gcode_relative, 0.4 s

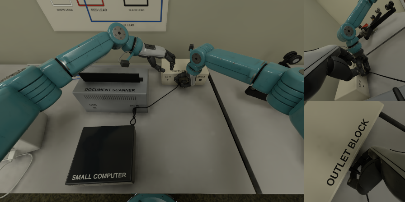R 671 -131 30, 26 68 -69, -5 -70 -71, 0, tips 17 35 106, 19 55 108, 7 45 63. L 627 -46 152, 6 -34 -94, -16 93 -35, 21, tips 18 -50 120, 21 -84 125, 3 -89 125. Base. Head 0 52. Camera 191 0 493, 62 0 -79, 0 -100 0

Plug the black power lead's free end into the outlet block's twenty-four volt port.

T1 G91 G1 X-5.7 Y0.6 Z-0.3
T1 M100 (thumb) 0.3 -1.8 0.3
T1 M100 (index) -1.0 1.8 0.2
T2 G91 G1 X0.0 Y0.0 Z0.0 A0.0 B0.0 C0.0 S21.0
